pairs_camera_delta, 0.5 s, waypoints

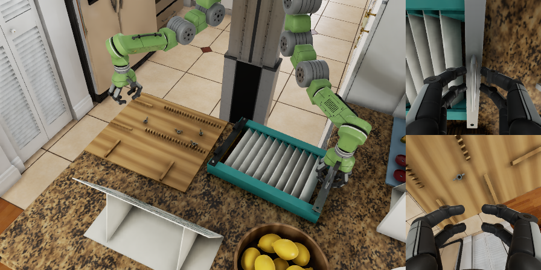R -316 -149 1433, -4 69 72, -78 43 -46, 27, tips 18 -21 130, 18 22 131, -18 22 131, -18 -21 131. L 452 155 1223, -2 67 74, 86 39 -33, 22, tips 18 19 145, 18 -19 145, -18 -19 146, -18 19 146. Base. Camera 1053, 3 -69 -72

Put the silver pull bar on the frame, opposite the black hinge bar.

R: position x=+0 y=+0 z=+0 grip=-1 thumb thumb_x=+0 thumb_y=+0 thumb_z=+0 index index_x=+0 index_y=+0 index_z=+0 middle middle_x=+0 middle_y=+0 middle_z=+0 ring ring_x=+0 ring_y=+0 ring_z=+0 | L: position x=+0 y=+2 z=+7 rotation rx=-0.1 ry=+0.1 rz=-0.8 grip=-15 thumb thumb_x=+0 thumb_y=-17 thumb_z=-7 index index_x=+0 index_y=+26 index_z=-11 middle middle_x=+0 middle_y=+29 middle_z=-14 ring ring_x=+0 ring_y=-28 ring_z=-14 | base forward=+0 left=+0 turn_left=+0.0
